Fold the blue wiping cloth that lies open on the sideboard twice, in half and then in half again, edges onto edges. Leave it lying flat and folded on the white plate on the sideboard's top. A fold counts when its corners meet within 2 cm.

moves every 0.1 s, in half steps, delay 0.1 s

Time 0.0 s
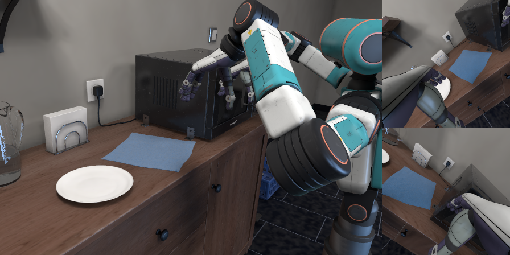C520 R542566524500600500417500555093t515490622i521603619m504605623r487605619l472601598e606526581 L514550445500600500583500445093t515510622i521397619m504395623r487394619l472398598e549550366

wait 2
Li501500500r500508502l500502501
Li502500500m501500500r500536501l501519507
Li502500500m502500500r501558485l504543503
Lr503559464l509560482
Lr504537463l509547467
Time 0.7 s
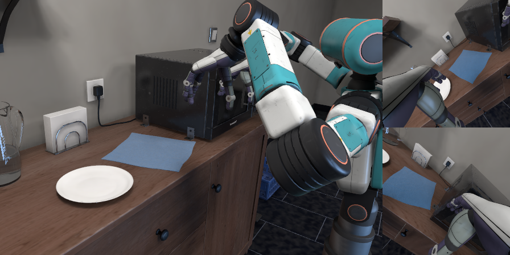C520 R542566524500600500417500555093t515490622i521603619m504605623r487605619l472601598e606526581 L514550445500600500584500445093t515510622i523397619m505395623r487431620l473420605e549550366

Lr503515473
Lr501502490l502505488
Lr500501495l502501498
Ll501501498
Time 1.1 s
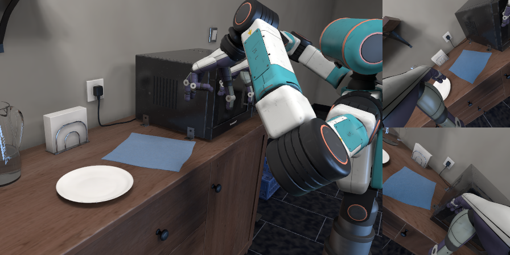C520 R542566524500600500416500555093t515490622i521603619m504605623r487605619l472601598e606526581 L514550445500600500584500445093t515510622i523397619m506395623r491468581l481467574e549550366

Ri501500500r500493502l500498501 Lr500501497
Ri502500500m501500500r500464501l501481507
Rm502500500r501442485l504457503 Ll501500498
Rm502500500r503440464l509440482
Ri501500500r504463462l509453467
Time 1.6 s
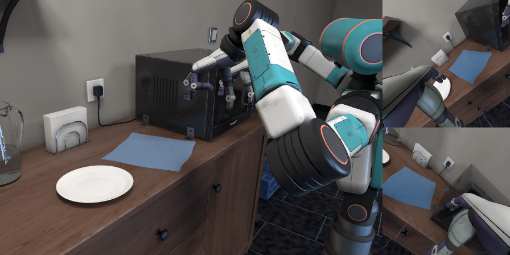C520 R542566524500600500416500555093t515490622i523603619m505605623r487569620l473580605e606526581 L514550445500600500584500445093t515510622i523397619m506395623r491468578l481468572e549550366

Rr503485473 Ll501500500
Rr501497492l502495488
Rr500499494l502498494
R497508495500498500500t500504500i500497501m500496500 L496508508500498500500t500496500i500503501m500504500
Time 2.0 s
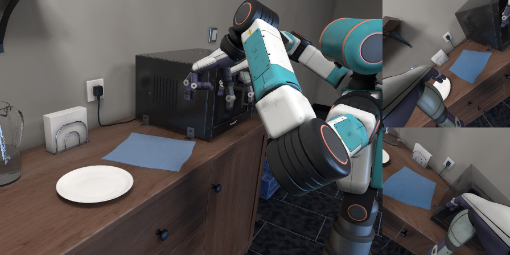C520 R542566524500600500416500555093t515490622i524603619m506605623r491532581l481533574e606526581 L514550445500600500584500445093t515510622i523397619m506395623r491468578l482468571e549550366

R489522488500496500500t500507500i500494502m500493500 L487520523500494500500t500493500i500506502m500507500
R482536481500494500500t500510500i500491503m500490500r500500499 L477534537500488500500t500490500i500509503m500510500
R480544477500494500500t500511500i500492502m500489500 L472544548500486500500t500489500i500508502m500511500
R477548477500492500500t500511500i500491502m500489500 L469554555500484500500t500489500i500509502m500511500
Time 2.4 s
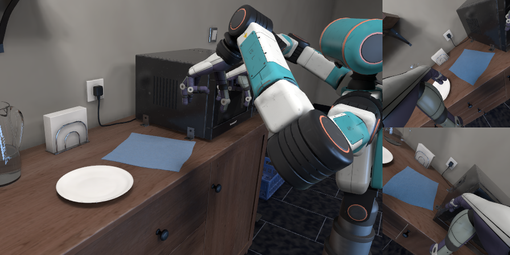C520 R539570522500600500415500553086t515497622i524597621m506598623r491531578l482532571e603529580 L511555450500600500586500449086t515503622i523402621m506402623r491468578l482468571e549546367

R474550476500490500500t500511500i500491501m500489500 L467562559501482502500t500489500i500509501m500511500
R475546478500492500500t500510500i500490501m500489500 L466568560501482502500t500490500i500510501m500511500
R479542483498492501500t500507500i500490500m500489500 L468572556503482501500t500493500i500510500m500511500
R483536490498492501500t500505500i500489500m500489500 L470574552503484501500t500495500i500511500m500511500e468454556
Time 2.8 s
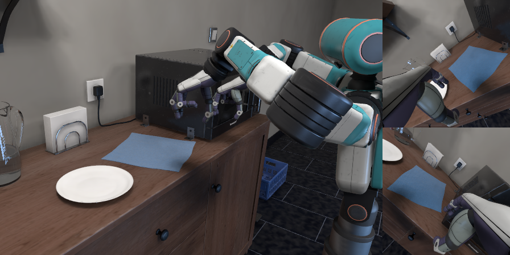C520 R534581517501600500412500547059t515511622i524585623m506584623r491531578l482532570e597534577 L504568463500600499592499461059t515489622i523414623m506416623r491468578l482468571e547530373

R485528496501492502500t500505500i500490500m500489500 L472578551501486502500t500495500i500510500m500511500e461464563
R487520499501494502500t500506500i500490500m500495500 L474576544501488502500t500494500i500510500m500505500
R491514504500494500500t500507500i500494500m500495500 L479568536503488501500t500493500i500505500m500505500
R493510505t500507500i500495500m500496500 L484558530503490501500t500493500i500506500m501504500
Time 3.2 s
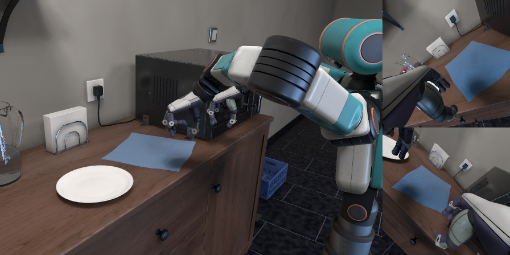C520 R530588515500600500409500542037t515519622i524571623m506571623r491531578l482532570e595539577 L497587474501600499596499472038t515481622i523429623m506429623r491468578l482468571e537520390

R495508503498498501500t500508500i500497500 L487548523501494502500t500492500
R497506502500496500500t500504500 L490534517501496502500t500496500
R498502501t500502499i500498499m500499499 L493522512501496502500t500498499m500501499
R500500500t500502500i500499500m501500500 L496510505t500498500m499500500
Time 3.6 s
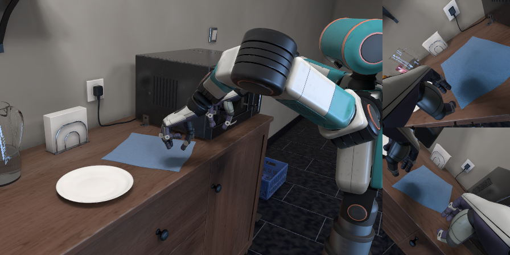C520 R529590516500600500408500539026t515526622i524567623m506567623r491531578l482532570e595540577 L494597479500600500597500477026t515474622i523433623m507433623r491468578l482468571e532519398

hold
Ri500501500 L502500499
hold
Rm499500500
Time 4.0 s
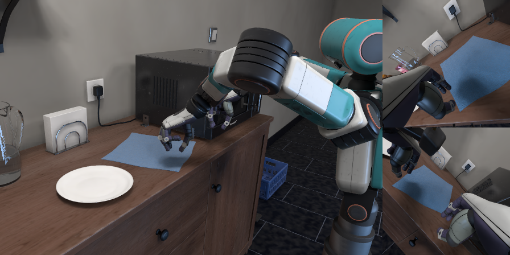C520 R529590516500600500408500539024t516528622i524566623m507567623r491531578l482532570e595540577 L493598480500600500597500477024t516472622i523433623m506433623r491468578l482468571e532519398

L500510500
L500528500
L500542500
L500550500
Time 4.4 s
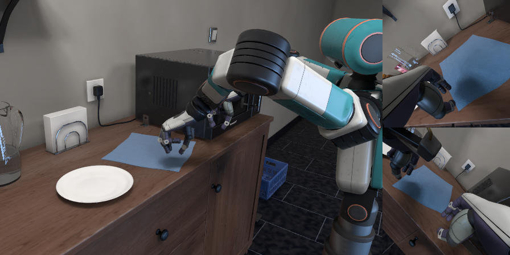C520 R529590516500600500408500539024t516528622i524567623m506567623r491531578l482532570e595540577 L493601480500600500597500477024t516472622i523433623m506433623r491468578l482468571e531520399

L500548500
L500540500
L500530500
L500520500
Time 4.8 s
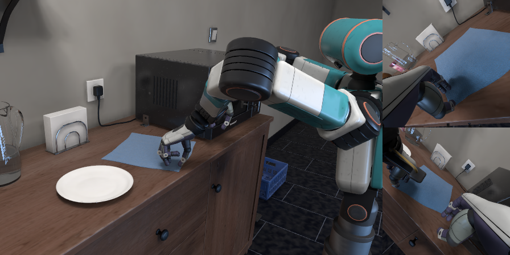C520 R529590516500600500408500539024t516528622i524567623m506567623r491531578l482532570e595540577 L493611480500600500597500477024t516472622i523433623m506433623r491468578l482468571e528524402

L500510500
Lm501500500
hold
hold
Li500501500
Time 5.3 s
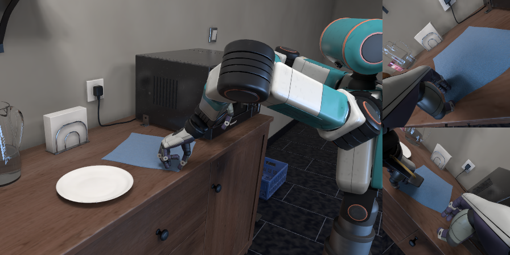C520 R529590516500600500408500539024t516528622i524567623m506567623r491531578l482532570e595540577 L493613480500600500597500477024t515472622i523433623m507433623r491468578l482468571e527525402

Lt500496500i500505500m500503500
Lt500495500i500506499m500505500
Li500506499
Lt501494500m500505500
Lm500505500
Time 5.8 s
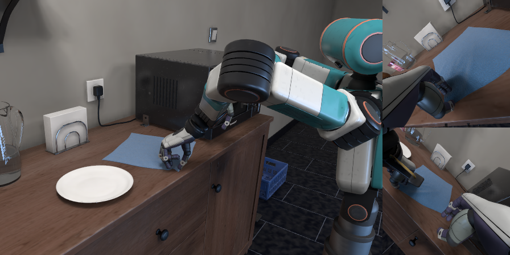C520 R529590516500600500408500539024t516528622i524567623m506567623r491531578l482532570e595540577 L493613480500600500597500477018t514471622i523439622m507438623r491468578l482468571e527525402

Lt501493499m500505500
Lt501492499m500505500
L498510497m500505500
Lt501494500m500505500
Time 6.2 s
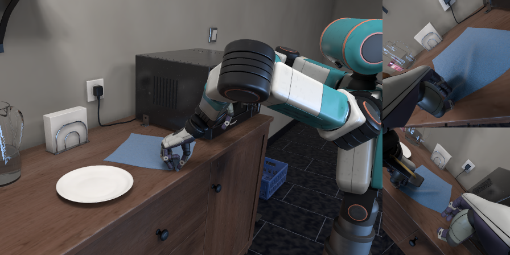C520 R529590516500600500408500539024t516528622i524567623m506567623r491531578l482532570e595540577 L493613480500600500597500477011t514468622i523441622m507443623r491468578l482468571e527525402

Lt500494500m500505500
Lt500494500m500505500
Lt500493499i500496501m500505500
Lt500492499
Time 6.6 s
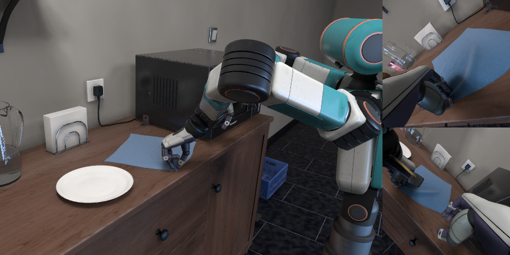C520 R529590516500600500408500539024t516528622i524567623m506567623r491531578l482532570e595540577 L493613480500600500597500477005t515465623i523441622m507450623r491468578l482468571e527525402

Lt501491499
Lt501493498i500501500m499503499
Lt501488496i500505499m499505497r500501498l501500498
L498512497t502484494i499507499m499508496r500501496l502501496
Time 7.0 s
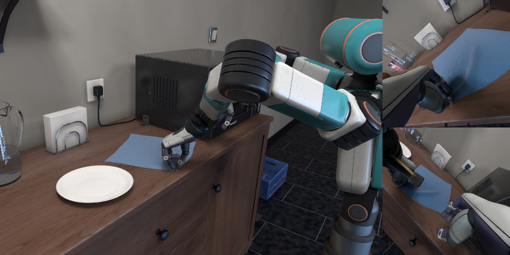C520 R529590516500600500408500539024t516528622i524567623m506567623r491531578l482532570e595540577 L493613480500600500597500477005t515464624i523438623m507451624r491468578l482468571e527525402

Lt502483494i499506499m499508496r500501496
Lt502483493r500501496l502501496
Lr500501496l502501496
L497506492500502500500i500501500r500501496l501501496
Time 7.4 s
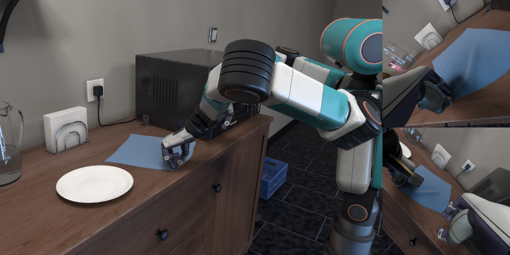C520 R529590516500600500408500539024t516528622i524567623m506567623r491531578l482532570e595540577 L493613480500600500597500477000t515463623i523445621m508451624r492470574l483469565e527525402

L498498482500504500500r500501496l501501496
L496492469500508500500r500501496l501500497
L494484456500512500500r500501496l501500497
L494484448500514500500i500501500r500501496
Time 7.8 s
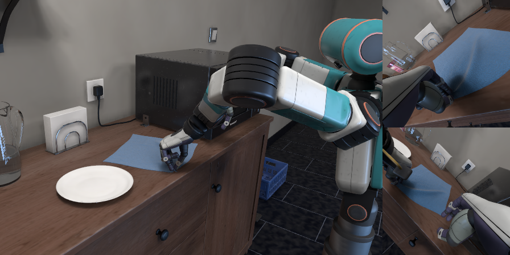C520 R529590516500600500408500539024t516528622i524567623m506567623r491531578l482532570e595540577 L492612475500600500596500473000t517461622i523445621m508450624r492471570l484470560e529526397

R500500500 L493492444500516500500r500501496l500499498
L495500450500514500500r500500496
L497500463500510500500l500499499
L498500482498506501500r500500497
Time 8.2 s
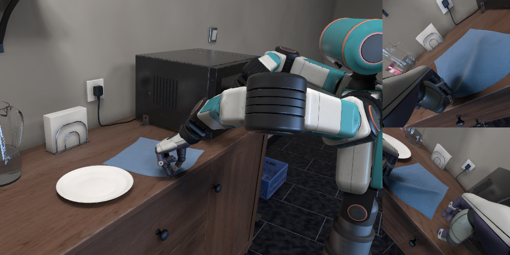C520 R529590516500600500408500539024t516528622i524567623m506567623r491531578l482532570e595540577 L491610464500600501593500463000t517460622i523445621m508450624r492472566l483469557e537534381

L498500494r500500497
hold
Lr500499498
hold
R494508499
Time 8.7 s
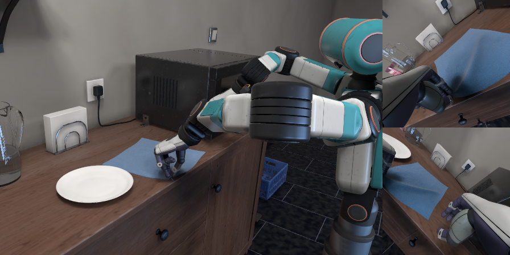C520 R529590516500600500408500539024t516528622i524567623m506567623r491531578l482532570e595540577 L491611462500600500592500461000t517460622i523445621m508450624r492471564l483469556e539536378

R482520495
R471530493
R466538492
R463544492
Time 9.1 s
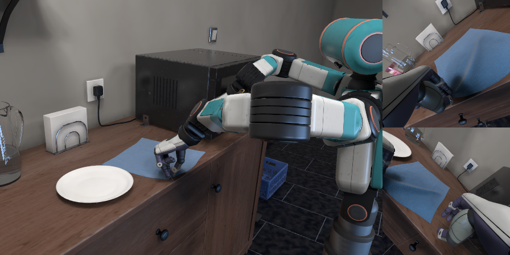C520 R524595515501600500408500539024t516528622i524567623m506567623r491531578l482532570e593542576 L491611462500600500592500461000t517460622i523445621m508450624r492471564l483469556e539536378

R461544493
R466544492
R470542491
R479540495
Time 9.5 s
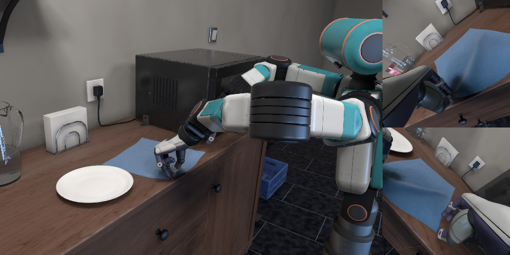C520 R516605513501600500408501539024t516528622i524567623m506567623r491531578l482532570e588548571 L491611462500600500592500461000t517460622i523445621m508450624r492471564l483469556e539536378

R489536498
R497528499
R500518500
R502510499
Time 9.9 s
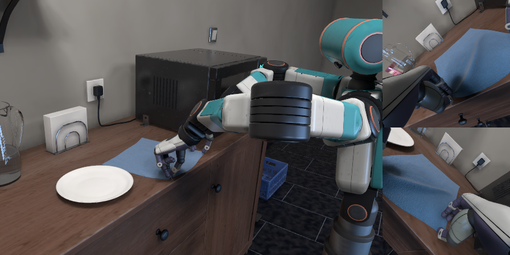C520 R513613513500600500408500539024t516528622i524567623m506567623r491531578l482532570e586553569 L491611463500600500592500461000t517460622i523445621m508450624r492471564l483469556e539536378

hold
hold
Rt500501500i500501500m501500500
Rt500504500i500498500m500496500
Rt500505500i500497500m500495500
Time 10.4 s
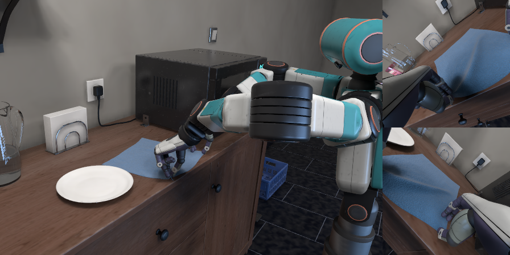C520 R513613513500600500408500539023t515529622i524567623m506566623r491531578l482532570e586553569 L491611462500600500592500461000t517460622i523445621m508450624r492471564l483469556e539536378

Rt500505500m500495500
Rt500505500i500496500m500495500
Rt500505500m500495500
Rt500505500i500496500m500495500
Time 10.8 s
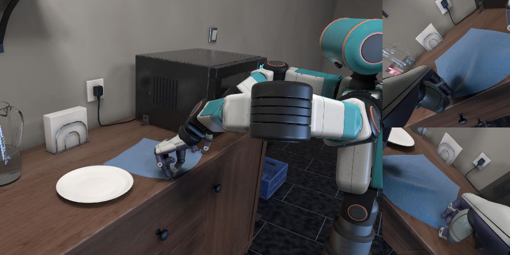C520 R513613513500600500408500539014t515532622i524563623m506560623r491531578l482532570e586553569 L491611462500600500592500461000t517460622i523445621m508450624r492471564l483469556e539536378

Rt500505499i500496499m500495500
Rt500506499i500495499m500495500
Rm500495500
R501504502t500504500i499500500m500495500
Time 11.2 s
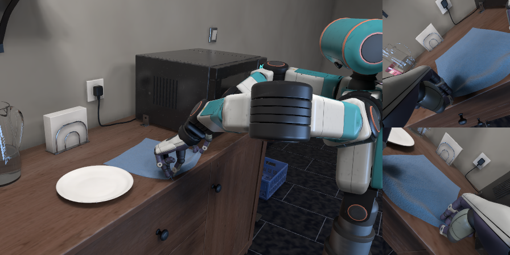C520 R513613513500600500408500539003t515537622i524558622m506554623r491531578l482532570e586553569 L491611462500600500592500461000t517460622i523445621m508450624r492471564l483469556e539536378

Rt500504500i500498500m500495500
Rt500505500i500496499m500495500
Rt500506499m500499499
Rt500502499i500496499
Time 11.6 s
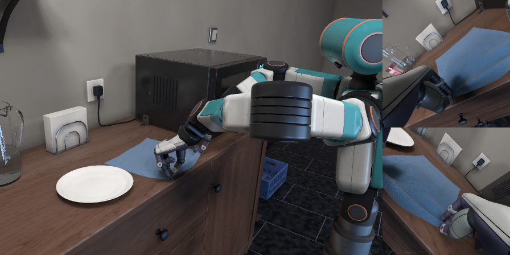C520 R513613513500600500408500539000t515538623i524555621m507551624r491531578l482532570e586553569 L491610462500600500592500461000t517460622i523445621m508450624r492471564l483469556e539536378

Ri500496499
Ri500496498
Rt501504499i500499500
Rt501508497i499499499m499496498r500499498l501500499
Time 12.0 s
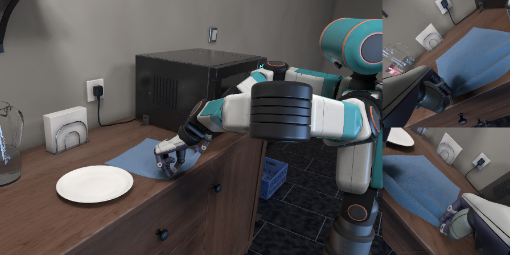C520 R513613513500600500408500539000t515539622i524551620m507552623r491531578l482532570e586553569 L491611462500600500592500461000t517460622i523445621m508450624r492471564l483469556e539536378

Rt502513495i498496499m499494497r500499496l501499497
Rt502514495m499493497r500499496l502499496
Rr500499496l502500496
Rr500499496l502500496
R503500498500502500500r500499496l501499496 L502496499500504500500
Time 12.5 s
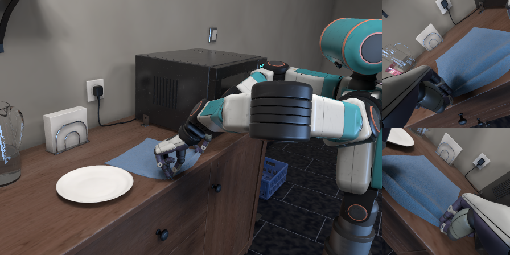C520 R513613513500600500408500539000t515540622i523551620m506552623r491530575l483531566e586553569 L491610462500600500592500461000t517460622i523445621m508450624r492471564l483469556e539536378

R508494494500508500500r500499496l501499496 L501490497500508500500
R512484489500514500500r500499496l501500496 L503484493500512500500
R516472484500518500500i499495498r500499496l501500497 L503480491500518500500e518528473
R523462480500522500500r500499496l500500498 L505474489500522500500e522536468
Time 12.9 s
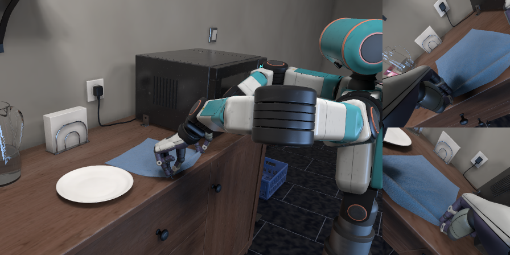C520 R515612512500600500410500544000t515540622i523551620m506552623r492529570l484530561e585553568 L491609462499600500590500456000t517460622i523445621m508450624r492471564l483469556e541538376

R527456476500526500500r500500496l500500498 L504466488500524500500e524544467
R533450470500524500500r500500496 L506458484500522500500e523562470
R538444464500518500500l500501499 L506452481499518498500e518584476
R538448464502510499500r500500497 L508454483499512498500
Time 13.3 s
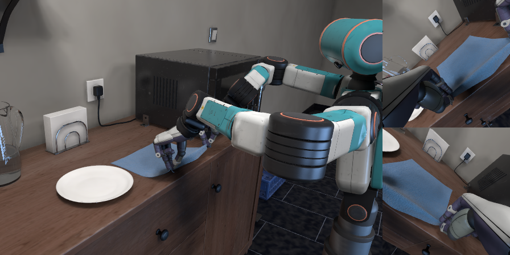C520 R520602506499600500420500559000t515540622i524551620m506552623r492528566l483530558e582547563 L492601459499600500581501441000t517460622i523445621m508450624r492471564l483469556e546549369

R533456470501504497500e495460479 L507460486
R526468478499502498500r500501497e501460487 L507468488500502500500
R519478485e502466492 L505478489
R510488490e502478492 L501488494
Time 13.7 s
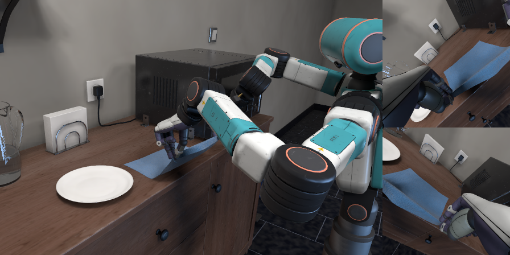C520 R528592500500600500423500564000t515540622i524551620m506552623r492528565l483531556e581539559 L493592456500600500577500436000t517460622i523445621m508450624r492471564l483469556e547563367

hold
hold
hold
hold
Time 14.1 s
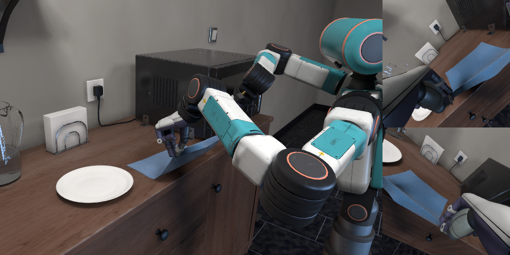C520 R529591498500600500423500564000t515540622i524551620m506552623r492529564l483531556e581536558 L493591455500600500577500436000t517460622i523445621m508450624r492471564l483469556e547564367

hold
R489500512 L489500512
R474504525500498500500 L477502523500498500500
R464506536 L467504530
R459508540 L460508537500498500500
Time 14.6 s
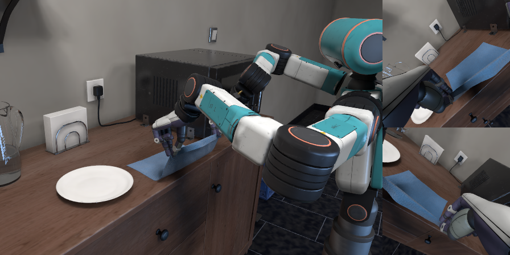C520 R526591501500600500422500563000t515540622i524551620m506552623r492529564l483531556e582537560 L490591458500600500578500437000t517460622i523445621m508450624r492471564l483469556e546548368

R458512541 L458512541
R458516541501498502500 L458516541
R457522539 L455524538
R456528535500498500500 L456530535
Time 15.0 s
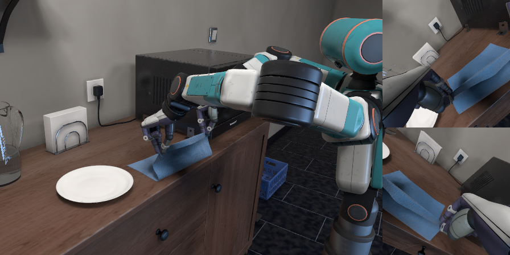C520 R517594510500600500422500563000t515540622i524551620m506552623r492529564l483531556e583540563 L482594467500600499578499437000t517460622i523445621m508450624r492471564l483469556e540528381

R459534533 L459534533t499486495
R463536530 L464536529
R468536527 L466536528
R472532526 L470532527
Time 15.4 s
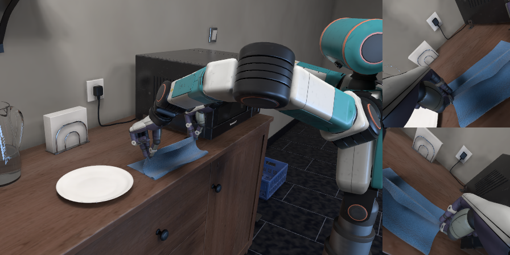C520 R507602517501600500421501562000t515540622i524551620m506552623r492529564l483531556e582545563 L473602473500600500578499438000t517460622i523445621m508450624r492471564l483469556e532524393

R481522518 L479522519
R488512511 L486514512t499486494
R495506506 L493506505
L500502500
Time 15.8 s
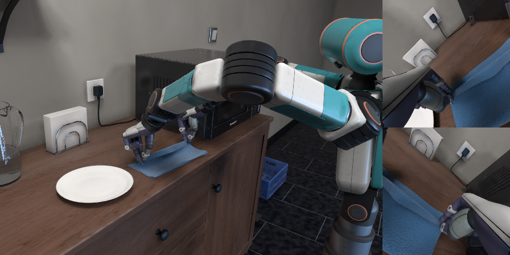C520 R502607522501600500422501562000t515540622i524551620m506552623r492529564l483531556e582548563 L467607478500600500578500438000t517460622i523445621m508450624r492471564l483469556e528525400

R502500499
hold
hold
hold
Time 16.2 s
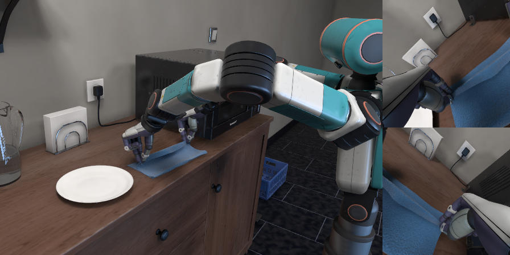C520 R502607522500600500422500562000t515540622i524551620m506552623r492529564l483531556e582548563 L467608478500600500578500438000t517460622i523445621m508450624r492471564l483469556e528525400

hold
R500498500 L501498497
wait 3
Rt501511495i499497499m500495497r499500500l500500502 L500498500t499489495i500499500m497507496r499500500l500500502
Rt501501498i500505501m501503499r500500504l500501504 Lt498500498i501493501m499497498r499500504l501501505
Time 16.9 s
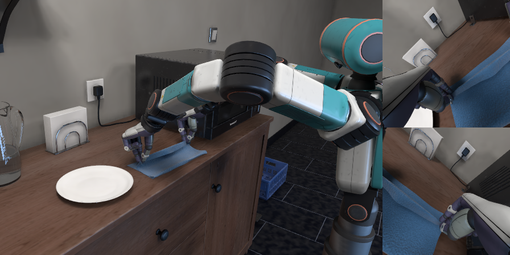C520 R502607522500600500422500562000t515540622i524551620m506552623r492529564l483531556e582548563 L467607478500600500578500438000t517460622i523445621m508450624r492471564l483469556e528525400

Rt500491500i501513503m501513500r500501510l500501511 Lt498513500i501485502m500484499r499499510l500500509
Rt500487500i500515502m500514500r500501507l500500509 Lt498518500i501485501m500482500r500499508l499498512
Rt500487500i500511501m500512500 Lt498516501i500489501m499485500l499498509
Rt500493500r499501503l500501502 Lt499508500i500497499m499492499r500499503
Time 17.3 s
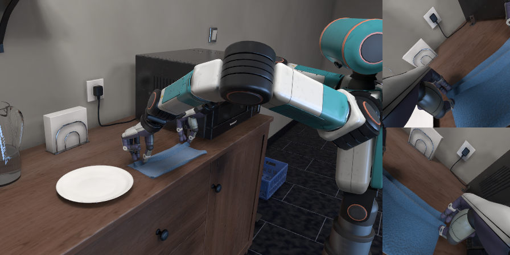C520 R502607522500600500422500562019t515531622i524565623m506565623r492530573l482531566e582548563 L467607478500600500578500438025t515472622i524430623m507434624r492470574l482469567e528525400

Rt500498500m500502500l500501502 Lt500502500r500499503
Rr500501503l500501502 Ll501499502
Rr500501503l500501502
hold
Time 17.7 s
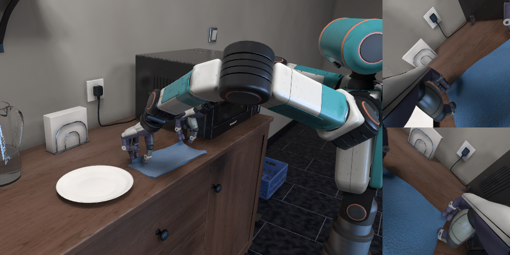C520 R501608522500600500422500562026t515527622i524568623m506568623r491531577l482532568e581548563 L467608478500600500578500438033t515476622i524429623m506429623r492469578l482468570e528525400

R507488495l500500503 L507488495r499500500
R504474499 L504474499
R506458501l500500501 L502460503500498500500
R507444500501498502500l501500501 L499448503500492500500
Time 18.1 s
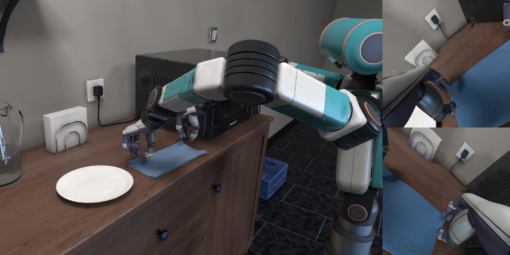C520 R502604521500600500422500562026t515527622i524568623m506568623r491532578l482532570e582547563 L468604477500600500578500438033t515476622i524429623m506429623r491469578l482468570e529525399

R518446495501496502500 L499454503500484500500
R533458487502494503500 L503472501500476500500
R541468479501492504500 L505488497500468500500
R542474476501492504500 L504494492500464500500
